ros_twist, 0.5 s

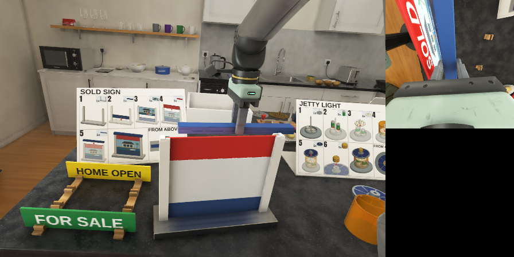R 513 65 261, 1 0 -100, 99 10 1, 31. Camera -31 209 483, 92 -4 -40, -2 -100 6

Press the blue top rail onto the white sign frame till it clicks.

twist: {linear: {x: -0.128, y: 0.080, z: 0.071}, angular: {x: 0.00, y: 0.00, z: 0.10}}
gripper: {position: 0.000}
